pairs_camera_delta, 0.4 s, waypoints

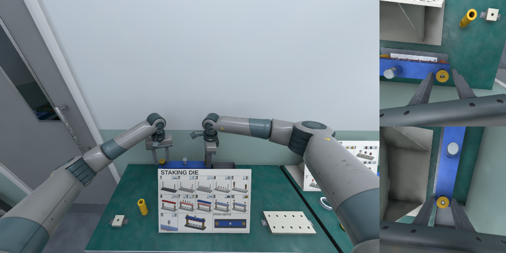R 100 198 737, 0 84 55, 0 -55 84, 46. L -156 196 739, -1 84 55, -97 12 -20, 52. Base. Camera 1549, 0 -84 -55

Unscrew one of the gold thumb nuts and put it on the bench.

R: position x=+0 y=+0 z=+0 | L: position x=+0 y=+0 z=+0 rotation rx=-0.3 ry=+26.9 rz=+17.6 | base forward=+0 left=+0 turn_left=+0.0
